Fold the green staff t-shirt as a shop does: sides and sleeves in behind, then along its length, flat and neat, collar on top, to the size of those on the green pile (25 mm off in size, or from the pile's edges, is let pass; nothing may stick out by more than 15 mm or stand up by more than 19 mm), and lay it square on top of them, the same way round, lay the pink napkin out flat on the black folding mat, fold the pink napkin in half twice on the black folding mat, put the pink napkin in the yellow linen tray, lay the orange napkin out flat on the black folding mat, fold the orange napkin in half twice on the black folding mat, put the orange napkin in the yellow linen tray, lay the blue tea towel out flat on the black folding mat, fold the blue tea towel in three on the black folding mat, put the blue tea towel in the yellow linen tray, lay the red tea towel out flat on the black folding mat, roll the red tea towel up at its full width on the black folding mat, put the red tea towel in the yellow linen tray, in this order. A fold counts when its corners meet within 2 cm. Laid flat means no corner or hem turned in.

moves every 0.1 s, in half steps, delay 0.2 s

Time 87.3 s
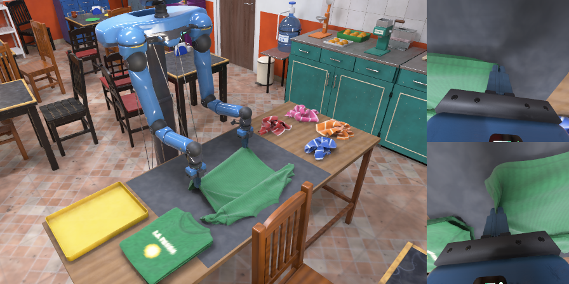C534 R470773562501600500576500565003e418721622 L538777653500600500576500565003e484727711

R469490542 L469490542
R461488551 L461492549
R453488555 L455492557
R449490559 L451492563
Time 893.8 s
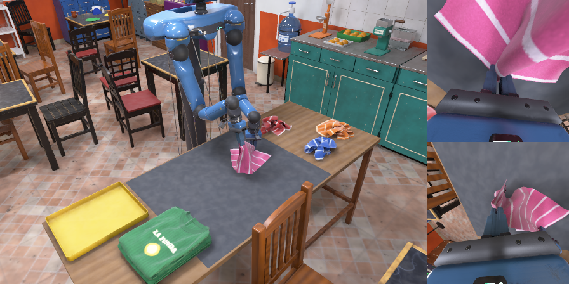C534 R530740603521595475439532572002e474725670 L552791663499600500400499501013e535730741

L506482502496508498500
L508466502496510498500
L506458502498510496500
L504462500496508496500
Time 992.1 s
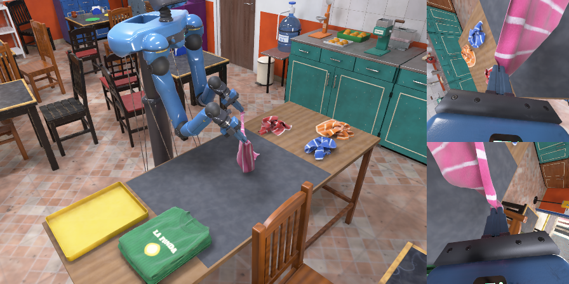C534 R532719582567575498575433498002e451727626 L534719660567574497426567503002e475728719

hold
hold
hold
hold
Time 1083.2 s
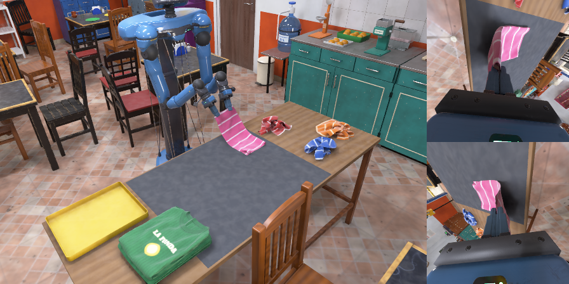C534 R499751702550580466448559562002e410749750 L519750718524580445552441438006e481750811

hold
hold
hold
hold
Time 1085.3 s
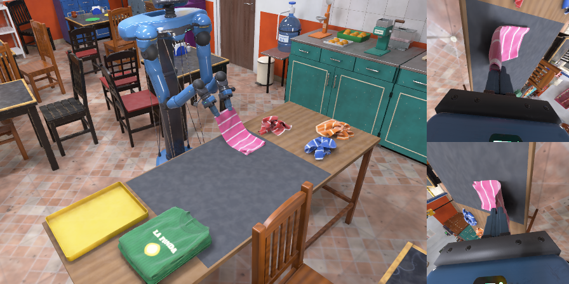C534 R499751702550580466448559562002e410749750 L519750718524580445552441438006e481750811

hold
hold
hold
hold
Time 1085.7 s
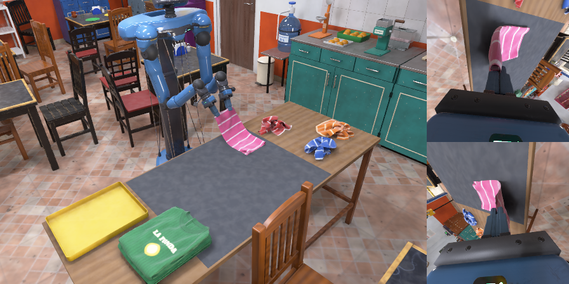C534 R499751702550580466448559562002e410749750 L519750718524580445552441438006e481750811

hold
hold
L500500500
hold
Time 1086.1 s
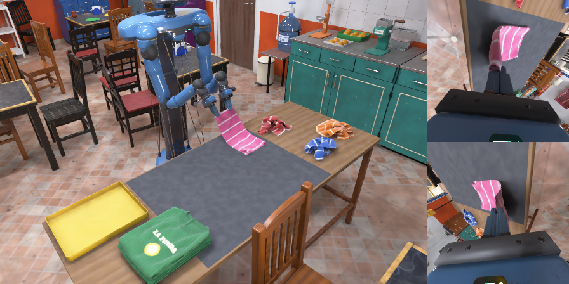C534 R499751702550580466448559562002e410749750 L519750718524580445552441438006e481750811

hold
hold
hold
hold
hold
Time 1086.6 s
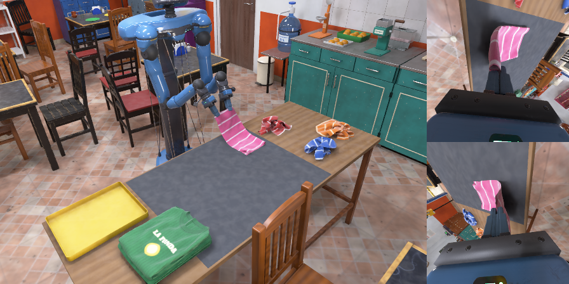C534 R499751702550580466448559562002e410749750 L519750718524580445552441438006e481750811

hold
hold
hold
hold
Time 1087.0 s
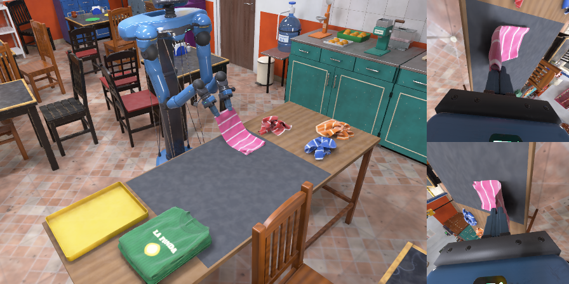C534 R499751702550580466448559562002e410749750 L519750718524580445552441438006e481750811

hold
hold
hold
hold
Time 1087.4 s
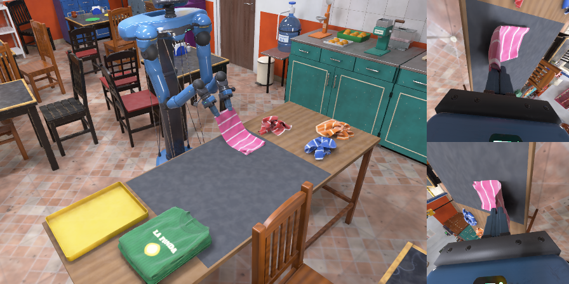C534 R499751702550580466448559562002e410749750 L519750718524580445552441438006e481750811

hold
hold
hold
hold
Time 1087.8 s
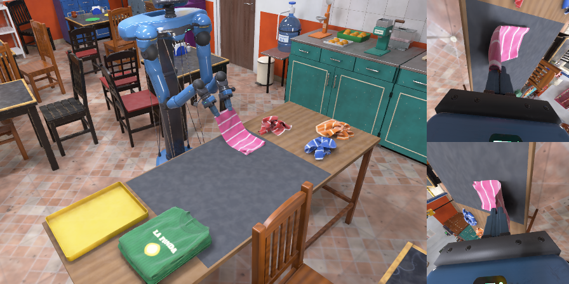C534 R499751702550580466448559562002e410749750 L519750718524580445552441438006e481750811

hold
hold
hold
hold
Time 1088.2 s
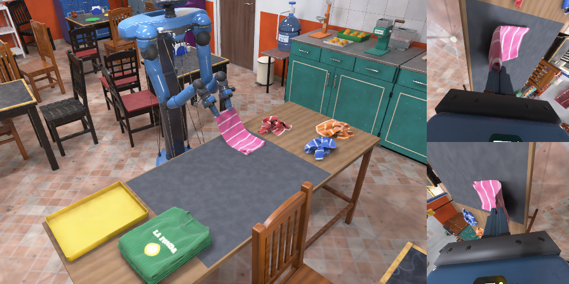C534 R499751702550580466448559562002e410749750 L519750718524579444552441439006e481750811

hold
hold
hold
hold
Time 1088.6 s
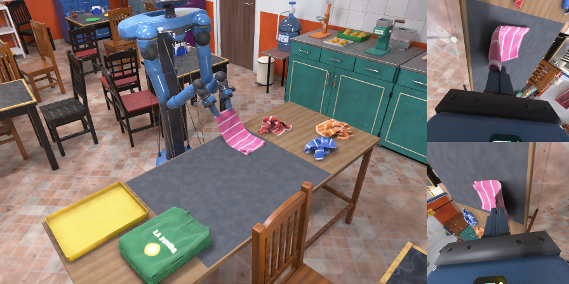C534 R499751702550580466448559562002e410749750 L519750718524580445552441438006e481750811

hold
hold
hold
hold
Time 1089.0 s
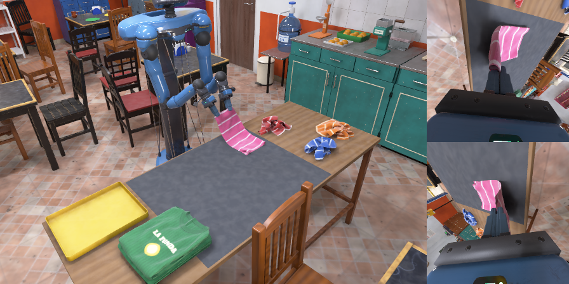C534 R499751702550580466448559562002e410749750 L519750718524580445552441438006e481750811

hold
hold
hold
hold
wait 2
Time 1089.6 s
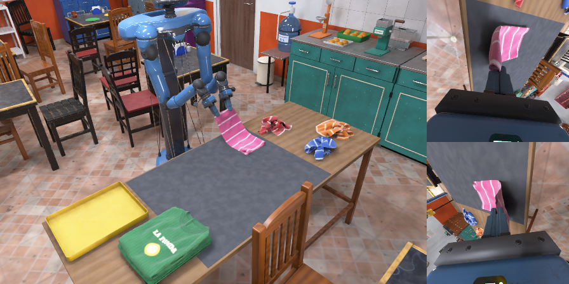C534 R499751702550580466448559562002e410749750 L519750718524580445552441438006e481750811

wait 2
B502501500
B506501500
B513501500
B520501500
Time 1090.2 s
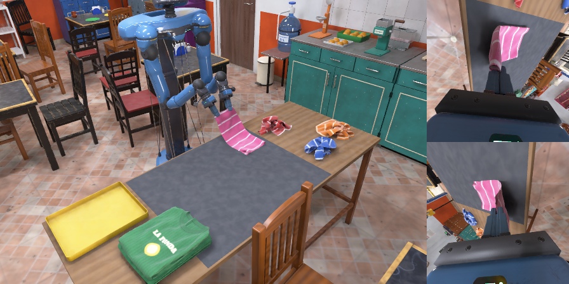C534 R499751702551579466448559562002e410749750 L519750718524580445552441438006e481750811

B526502500
B530502500
B533502501
R500500500 B535502501
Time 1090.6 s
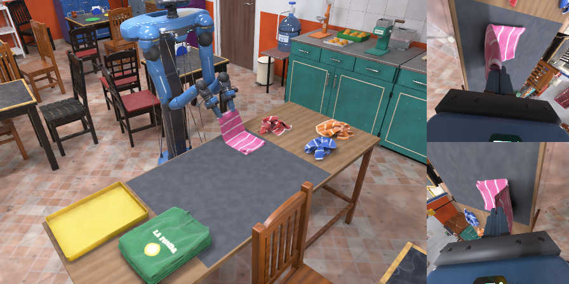C534 R504750696551579466448559562002e416750744 L524750713524580445552441438006e487750805

B535503500
B534503500
B533503501
B530502501
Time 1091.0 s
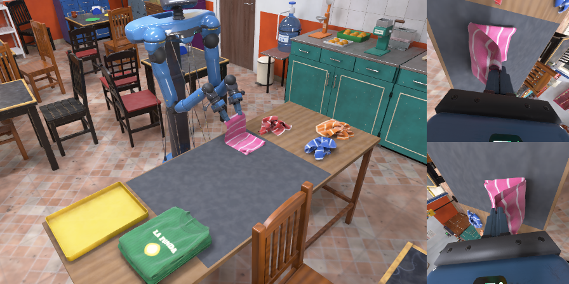C534 R515751685550580467448559562002e426749733 L535750701524580445552441438006e497750794

B525502500
B519501500
B513501500
B506500500
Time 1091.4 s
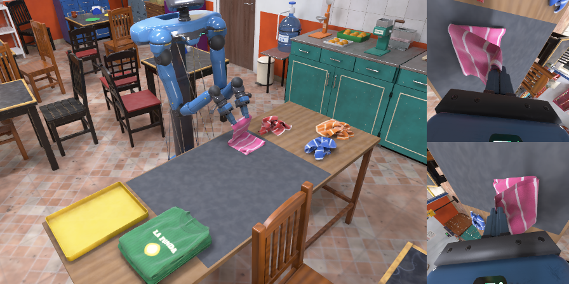C534 R525751675550580467448559562002e436750724 L545751692524580445552441438006e506750785

hold
hold
hold
hold
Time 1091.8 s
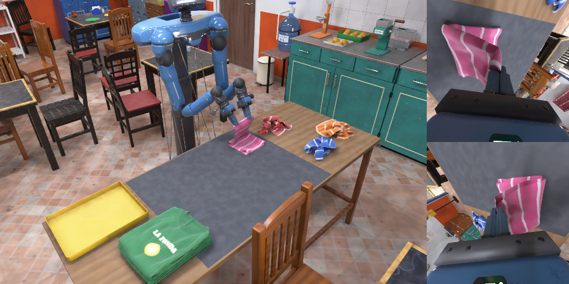C534 R527751673550580467448559562002e438750721 L547751689524580445552441438006e509750782

hold
hold
hold
hold
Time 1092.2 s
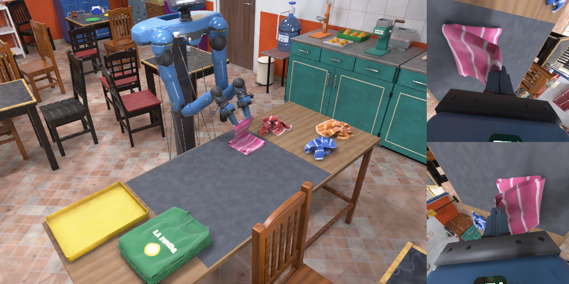C534 R527751673551580467448559562002e438750721 L547750690524580445552441438006e509750783

hold
hold
hold
hold
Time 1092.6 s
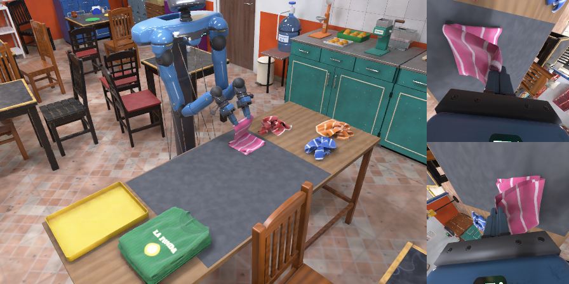C534 R527751673551580467448559562002e438750721 L547750690524580445552441438006e509750782

hold
hold
hold
hold
hold
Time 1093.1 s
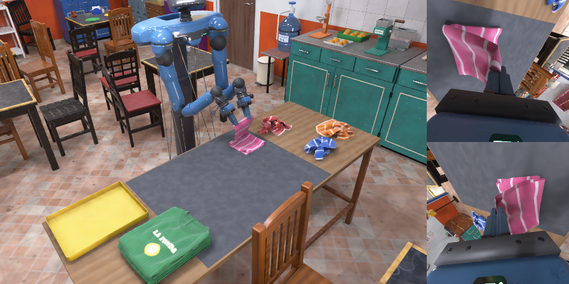C534 R527751673551580467448559562002e438750721 L547750690524580445552441438006e509750782

hold
hold
hold
hold
hold
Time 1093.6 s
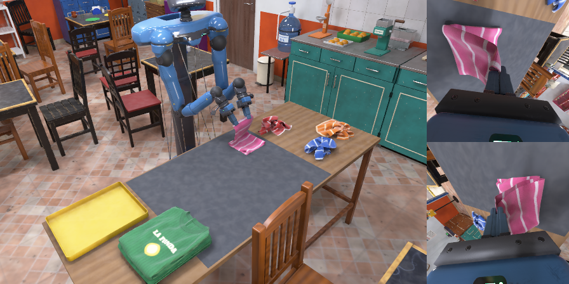C534 R527751673551580467448559562002e438750721 L547750690524580445552441438006e509750783

hold
hold
hold
hold
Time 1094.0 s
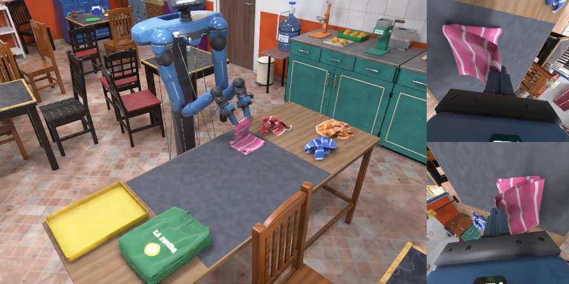C534 R527751673551580467448559562002e438750721 L547750690524580445552441438006e509750783

hold
hold
hold
hold
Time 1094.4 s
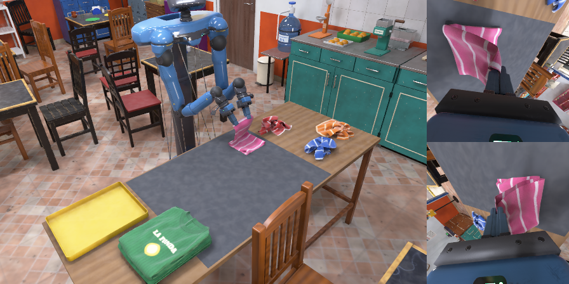C534 R527751673551580467448559562002e438750721 L547750690524580445552441438006e509750782

hold
hold
L500500500502500500500
hold
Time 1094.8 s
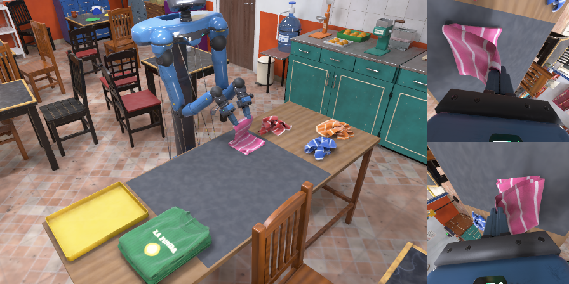C534 R527751673551580467448559562002e438750721 L547750689524579444552441439006e509750783

hold
hold
hold
L500498502498500500500
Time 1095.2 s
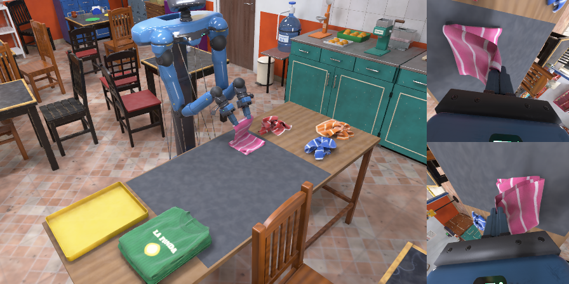C534 R527751673551580467448559562002e438750721 L547751689524580445552442438006e509750782

hold
L500500500
hold
hold
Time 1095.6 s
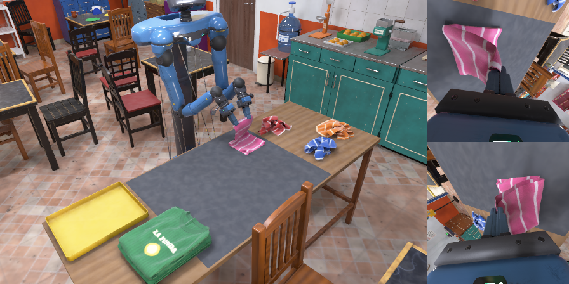C534 R527751673551580467448559562002e438750721 L547750690524580444552441438006e509750783

hold
hold
hold
hold
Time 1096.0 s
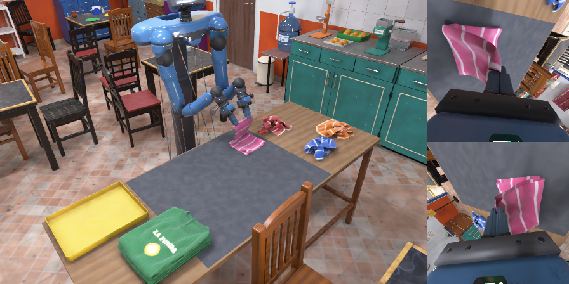C534 R527751673551580467448559562002e438750721 L547751690524580445552441438006e509750783

hold
hold
hold
hold
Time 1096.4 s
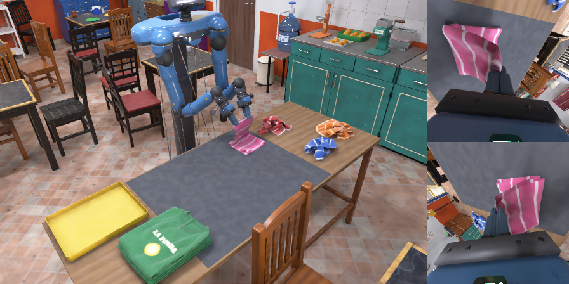C534 R527751673551580467448559562002e438750721 L547750690524580445552441438006e509750783

hold
hold
hold
hold
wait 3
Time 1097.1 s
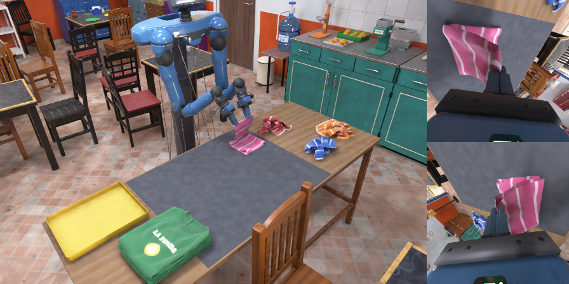C534 R527751673551580467448559562002e438750721 L547750690524580445552441438006e509750783

hold
hold
hold
hold
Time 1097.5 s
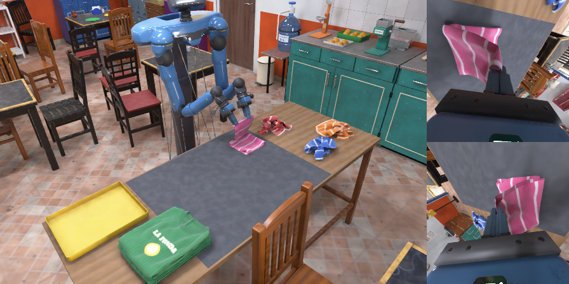C534 R527751673551580467448559562002e438750721 L547750690524580445552441438006e509750783

hold
hold
hold
hold
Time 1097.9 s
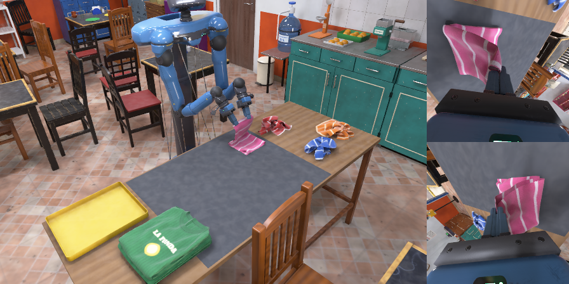C534 R527751673551580467448559562002e438750721 L547750690524580445552441438006e509750782

hold
hold
hold
hold
hold
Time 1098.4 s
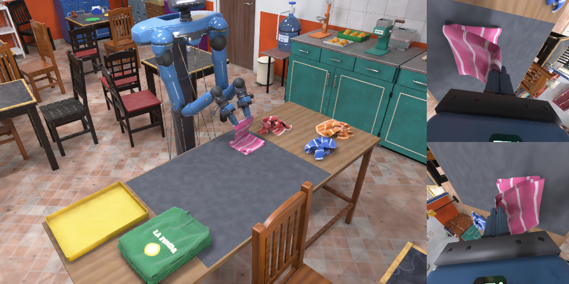C534 R527751673551580467448559562002e438750721 L547750689524579444552441438006e509750783

hold
hold
hold
hold
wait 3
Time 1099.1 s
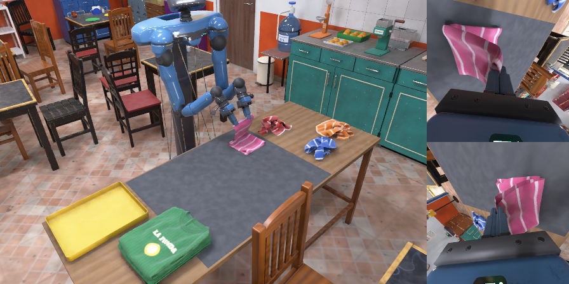C534 R527751673551580467448559562002e438750721 L547750690524580445552441438006e509750783

hold
hold
hold
hold
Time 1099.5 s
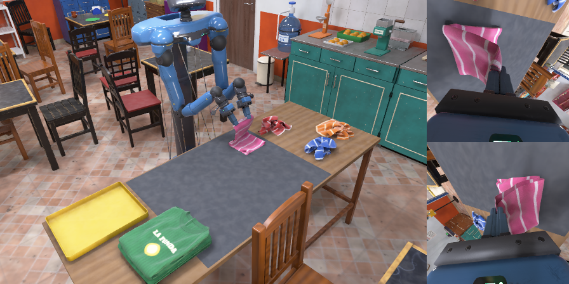C534 R527751673551580467448559562002e438750721 L547750690524580444552441438006e509750783

hold
hold
hold
hold
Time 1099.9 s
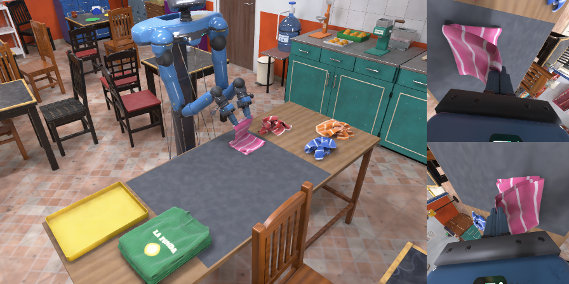C534 R527751673551580467448559562002e438750721 L547750690524580445552441438006e509750783

hold
hold
hold
hold
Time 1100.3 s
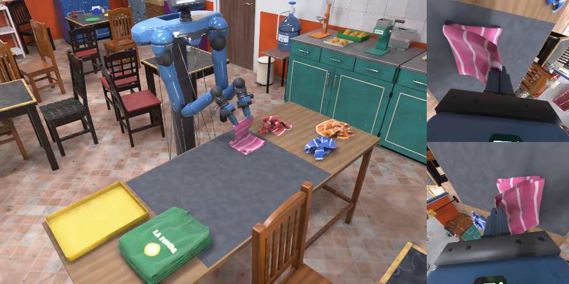C534 R527751673551580467448559562002e438750721 L547750690524580445552441438006e509750783

hold
R500504498508500506500 L500504498508500506500
R502510496516500512500 L504512496516500512500
R508516488518500516500 L510520490518500514500
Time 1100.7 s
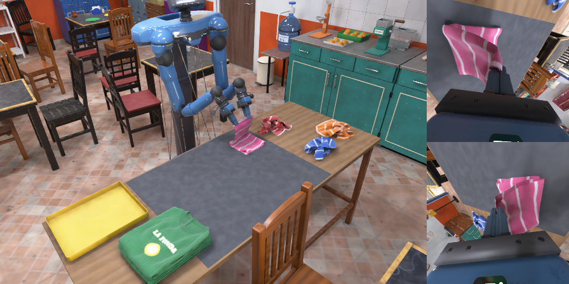C534 R527751673550580467448558562002e438750721 L547751690524580445552442438006e509750783

R512520484518500516500 L514524484518500514500
R512522484518500514500 L516526484518500514500
R512522482518500514500 L514528484516500516500
R514524482518500516500 L512526484518500516500
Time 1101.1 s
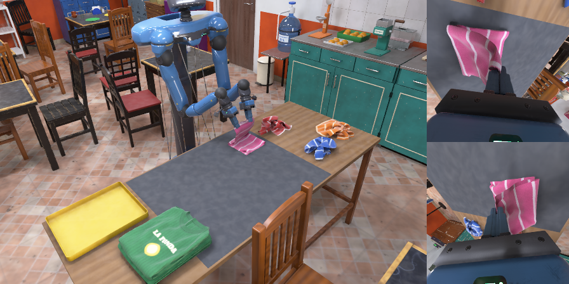C534 R529755670540589479442543569002e445747716 L549755687515589457558457431006e513748774

R514526484520500516500 L514524484520500516500
R514528484520500516500 L516526482520500516500
R514528484520500516500 L516528482518500516500
R514528484520500516500 L514528484518500516500
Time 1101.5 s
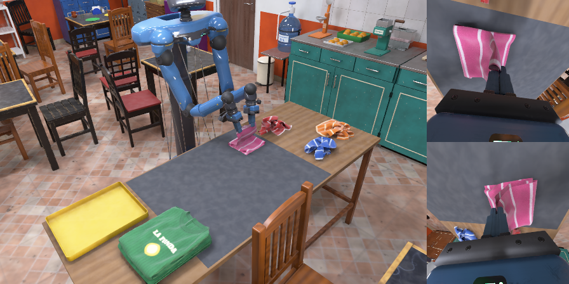C534 R532761666530595492438525574002e453743709 L552761683503595470562475426006e519744765

R516530484518500516500 L514528484520500516500
R516536482520500516500 L516534484520500516500
R516542480520500518500 L516540482520500516500
R514538482520500518500 L514540484520498516500
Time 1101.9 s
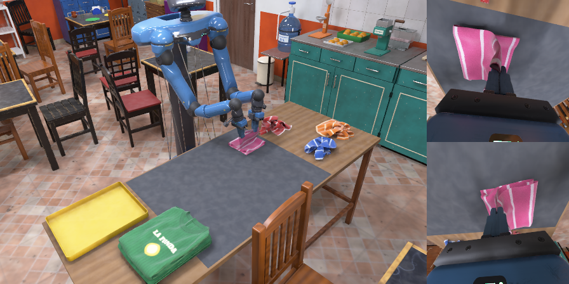C534 R536768663517598507436506576002e461737702 L556768679490598485564494423006e525738756

R510530486518500514500 L512532488520498516500
R504516494512500508500 L506516494
L500502500502500502500
L498498504500500500500
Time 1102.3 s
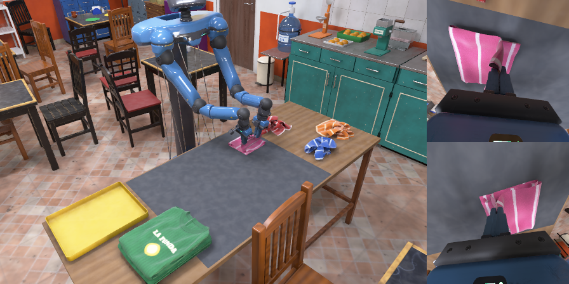C534 R538776659505598521436487576002e470727694 L559776676478598499564514424006e532730747

hold
L500498500
hold
hold
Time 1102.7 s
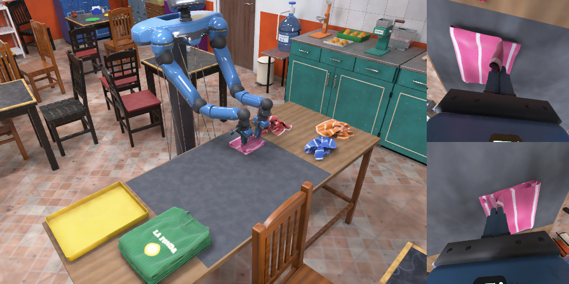C534 R538775660505597522436486576002e471726693 L558776677478598499564514424006e532729746

hold
L500498500
hold
L500500500
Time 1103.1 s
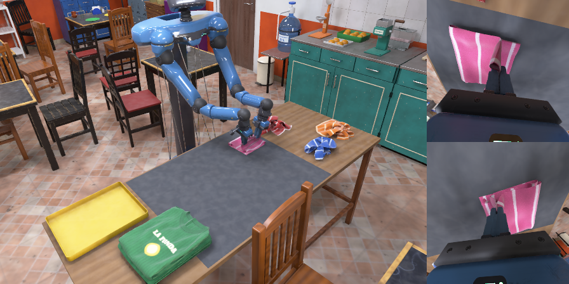C534 R538776659505597522436486576002e471726693 L559776676478598499564514424006e532729746

hold
hold
hold
hold
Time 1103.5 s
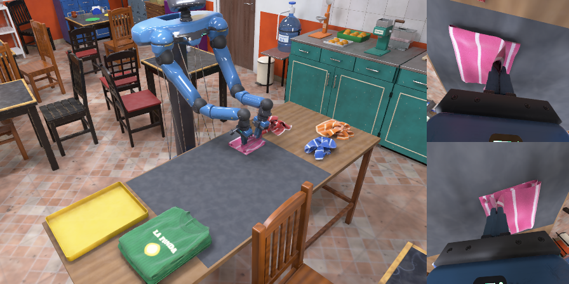C534 R538776659505597522436486576002e471726693 L559776676478598499564514424006e532728746

hold
hold
hold
hold
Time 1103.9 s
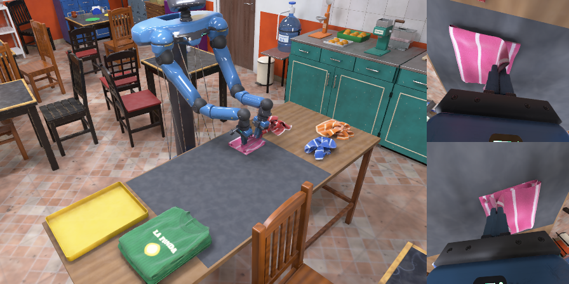C534 R538776659505597522436486576002e471726693 L559776676478598499564514424006e532729746

hold
hold
hold
hold
